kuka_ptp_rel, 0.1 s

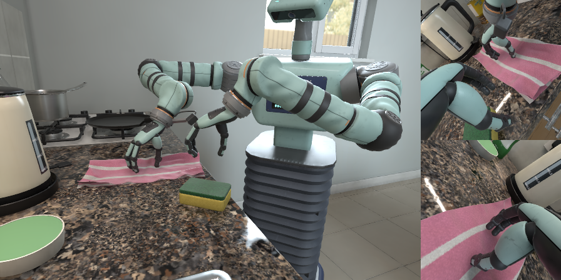R joints 75 78 -71 118 76 -92 118, 527 -299 20, 2 -1 -100, 90 -43 2, 45, tips 12 11 105, 18 69 105, 3 68 105. L joints 78 13 -40 79 -143 91 161, 511 -133 81, -12 -9 -99, -47 88 -3, 46, tips 13 -10 105, 17 -68 105, 4 -69 105. Torso joints 222. Camera 1005 99 266, -87 -40 -28, -42 91 2

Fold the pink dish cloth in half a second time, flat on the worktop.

R: PTP_REL {A1 -0.32, A2 -0.16, A3 -0.10, A4 -0.08, A5 -0.46, A6 0.21, A7 0.09}
R: GRIP(45.2)
L: PTP_REL {A1 0.14, A2 -0.10, A3 0.28, A4 -1.04, A5 0.50, A6 0.25, A7 0.00}
L: GRIP(45.5)
